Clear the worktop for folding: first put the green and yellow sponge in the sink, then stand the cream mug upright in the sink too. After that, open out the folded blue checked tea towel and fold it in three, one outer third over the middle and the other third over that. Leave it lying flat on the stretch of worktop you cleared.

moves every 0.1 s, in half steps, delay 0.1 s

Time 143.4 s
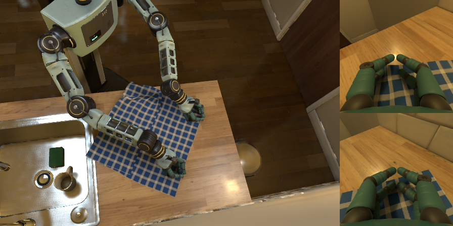C567 R544776300568557454444500417000t519493631i519509631m481509631r481492631e437745359 L568776366571560463454499411001t519507631i519489631m481465631r481511631e512728460

R499502506t500505500i500494500m500495500r500507500 L500502502t500495500i500505500r500495500
R499504504t500505499i500493499m500494499r500506499 Li500505500r500494500
Rt500503499i500495498m500496498r500505498 Li500507499r500494499
R500504502t500512494i500482491m500483492r500517491 L501504504i500508499r500493499
R500502502t500521487i500468479m500469480r500531479 Li500509498r500493499
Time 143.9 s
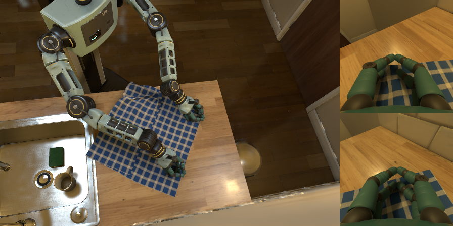C567 R544776300568557454444500417000t519496632i519508633m481507633r481495633e437745359 L567776365571560463454499411000t519503632i519491633m481466631r481507632e512728460

Rt500530479i500457465m500458466r500542465 Lt500493497i500510496m500506500r500493497
Rt500531478i500456462m500458463r500543461 Lt500483491i500523486m500522495r500479488
Rt500530478i500456461 Lt500474483i500537473m500538486r500466475
Lt500468476i500544462m500544478r500465468
Li500544462m500537481r500472473
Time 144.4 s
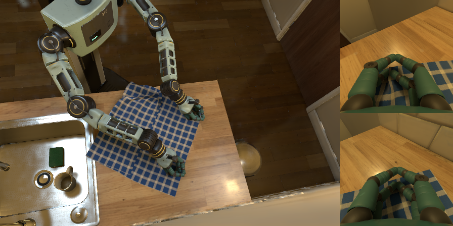C567 R544776300568557454444500417000t519498631i519507633m481505632r481496632e437745359 L568776365571560463454499411000t519502632i519493632m481478629r481493626e512729460

hold
hold
Lm500536480r500472473
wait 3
R498494501 L497496497
R498488500t500528479i500457462m500459464r500542462 L494492492
R494486492t500515489i500469478m500472479r500529478 L490490483
R491488485500500500500t500487500i500502496m500504497r500496496 L487486478498500500500
